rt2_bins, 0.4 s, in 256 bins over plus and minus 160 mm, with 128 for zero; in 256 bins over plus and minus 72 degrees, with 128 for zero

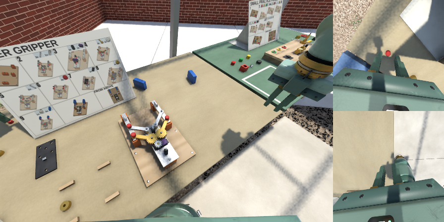R 423 -340 151, 0 0 -100, -76 -65 0, 19. L 477 651 40, 0 0 -100, -50 -87 0, 34. Base. Camera 183 -2 431, 62 -1 -78, -2 -100 0

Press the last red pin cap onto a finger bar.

0 128 128 128 128 128 128 211 130 129 110 128 129 128 176 128 128 128
